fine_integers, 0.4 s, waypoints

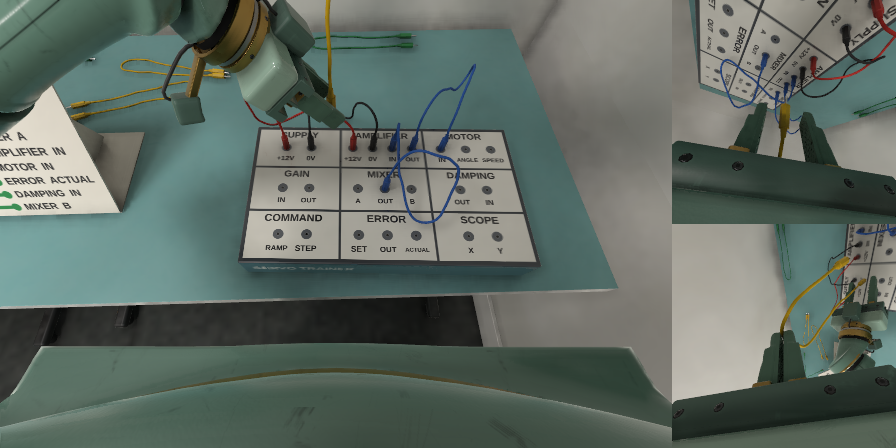R 449 -20 549, 66 11 -74, -74 -7 -67, 2. L 458 12 232, 20 -57 -79, 95 32 0, 40. Base. Head 0 66. Camera 177 0 502, 40 0 -91, 0 -100 0
44855,-1992,54893,-18647,16664,-5985,239,45759,1193,23211,14909,20862,-5024,3964,0,0,0,6,11536

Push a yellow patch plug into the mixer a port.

44849,-1984,54897,-18652,16678,-6010,0,45765,1229,23241,14831,20796,-5062,0,38,-14,-6,6,11534
